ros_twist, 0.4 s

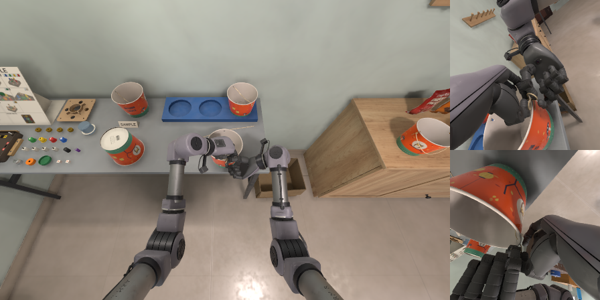R 508 0 939, 4 99 16, -18 16 -97, 4, tips 15 33 108, 22 60 110, 5 43 74, -11 40 66, -27 37 60. L 540 -11 938, 12 -12 -99, -32 94 -15, 0, tips 15 -41 109, 21 -49 109, 5 -44 65, -12 -41 58, -27 -39 53. Base. Head 0 62. Camera 224 0 1596, 47 0 -88, 0 -100 0

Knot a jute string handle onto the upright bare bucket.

right_twist: {linear: {x: 0.000, y: -0.012, z: 0.000}, angular: {x: 0.00, y: -0.01, z: 0.00}}
right_gripper: {position: 0.004}
right_thumb: {thumb_x: 0.000, thumb_y: 0.000, thumb_z: 0.000}
right_index: {index_x: 0.000, index_y: 0.000, index_z: 0.000}
right_middle: {middle_x: 0.000, middle_y: 0.000, middle_z: 0.000}
right_ring: {ring_x: 0.000, ring_y: 0.000, ring_z: 0.000}
right_little: {little_x: 0.000, little_y: 0.000, little_z: 0.000}
left_twist: {linear: {x: 0.000, y: 0.000, z: 0.000}, angular: {x: 0.00, y: 0.00, z: 0.00}}
left_gripper: {position: 0.000}
left_thumb: {thumb_x: 0.000, thumb_y: 0.000, thumb_z: 0.000}
left_index: {index_x: 0.000, index_y: 0.000, index_z: 0.000}
left_middle: {middle_x: 0.000, middle_y: -0.003, middle_z: -0.001}
left_ring: {ring_x: 0.000, ring_y: -0.002, ring_z: -0.004}
left_little: {little_x: 0.000, little_y: -0.002, little_z: -0.005}
cmd_vel: {linear: {x: 0.000, y: 0.000}, angular: {z: 0.000}}
head: {pan: 0.00, tilt: 0.00}
